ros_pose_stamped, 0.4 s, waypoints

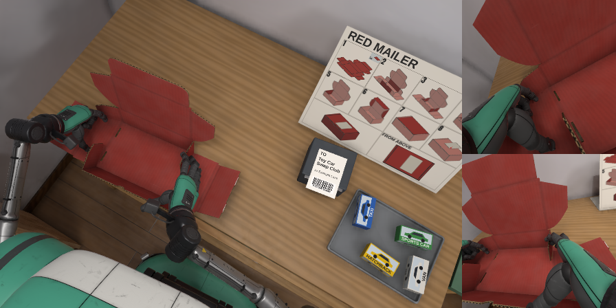R 358 176 68, 9 75 -66, 99 -15 -5, 96, tips 15 -36 106, 23 130 107, 3 131 108, -12 131 105, -31 125 83. L 406 427 18, 0 -16 -99, -100 -5 0, 57, tips 15 2 124, 15 -95 125, 6 -44 74, -10 -40 66, -21 -39 60. Base. Camera 200 -77 960, 31 13 -94, 43 -90 2
right_pose: {position: {x: 0.3579, y: 0.1765, z: 0.0684}, orientation: {x: -0.697, y: -0.585, z: -0.301, w: 0.286}}
right_gripper: {position: 0.0960}
right_thumb: {thumb_x: 0.0151, thumb_y: -0.0360, thumb_z: 0.1060}
right_index: {index_x: 0.0233, index_y: 0.1297, index_z: 0.1072}
right_middle: {middle_x: 0.0032, middle_y: 0.1310, middle_z: 0.1076}
right_ring: {ring_x: -0.0124, ring_y: 0.1306, ring_z: 0.1046}
right_little: {little_x: -0.0307, little_y: 0.1252, little_z: 0.0831}
left_pose: {position: {x: 0.4056, y: 0.4273, z: 0.0175}, orientation: {x: 0.721, y: -0.689, z: 0.058, w: 0.058}}
left_gripper: {position: 0.0567}
left_thumb: {thumb_x: 0.0152, thumb_y: 0.0022, thumb_z: 0.1244}
left_index: {index_x: 0.0152, index_y: -0.0954, index_z: 0.1251}
left_middle: {middle_x: 0.0064, middle_y: -0.0436, middle_z: 0.0743}
left_ring: {ring_x: -0.0097, ring_y: -0.0403, ring_z: 0.0662}
left_little: {little_x: -0.0210, little_y: -0.0388, little_z: 0.0597}
base: {forward: 0.0000, left: 0.0000, turn_left: 0.000}

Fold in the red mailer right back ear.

right_pose: {position: {x: 0.3562, y: 0.1800, z: 0.0557}, orientation: {x: -0.702, y: -0.569, z: -0.323, w: 0.280}}
right_gripper: {position: 0.0958}
right_thumb: {thumb_x: 0.0152, thumb_y: -0.0278, thumb_z: 0.1121}
right_index: {index_x: 0.0203, index_y: 0.1239, index_z: 0.1106}
right_middle: {middle_x: 0.0041, middle_y: 0.1272, middle_z: 0.1098}
right_ring: {ring_x: -0.0124, ring_y: 0.1244, ring_z: 0.1097}
right_little: {little_x: -0.0287, little_y: 0.1199, little_z: 0.0895}
left_pose: {position: {x: 0.4031, y: 0.4251, z: -0.0041}, orientation: {x: 0.719, y: -0.689, z: 0.065, w: 0.060}}
left_gripper: {position: 0.0413}
left_thumb: {thumb_x: 0.0162, thumb_y: -0.0047, thumb_z: 0.1258}
left_index: {index_x: 0.0152, index_y: -0.0895, index_z: 0.1271}
left_little: {little_x: -0.0215, little_y: -0.0392, little_z: 0.0594}
base: {forward: 0.0002, left: 0.0000, turn_left: 0.000}
